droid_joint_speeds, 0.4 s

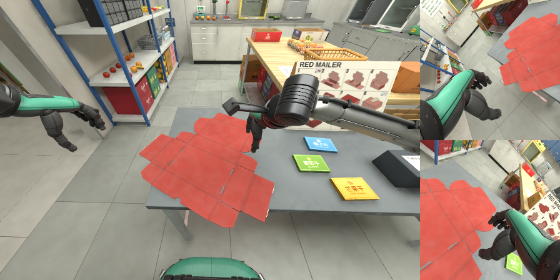R joints 85 52 -72 129 50 -91 73, 477 -120 147, 0 0 -100, 100 -4 0, 69, tips 15 7 125, 21 89 126, 4 92 125, -12 90 122, -28 92 108. L joints 4 65 32 130 77 -88 11, 421 339 205, -1 0 -100, -96 28 1, 69, tips 15 -7 125, 21 -90 126, 4 -92 125, -12 -90 122, -27 -92 108. Torso joints 196. Base. Head 2 36. Camera 167 3 464, 69 2 -72, 3 -100 0

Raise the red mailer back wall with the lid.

[-0.08, 0.03, -0.06, 0.01, -0.12, 0.09, 0.04, 0.30, 0.000, 0.002, 0.001, 0.000, -0.006, 0.002, 0.000, -0.007, 0.000, 0.000, -0.006, 0.000, 0.000, 0.000, 0.000, 0.92, 0.30, -1.45, -0.19, -0.04, 0.57, 0.04, 0.30, 0.000, -0.002, 0.001, 0.000, 0.005, 0.002, 0.000, 0.007, 0.000, 0.000, 0.009, 0.000, 0.000, 0.000, 0.000, -0.001, 0.000, 0.000, 0.000, 0.00, 0.00]
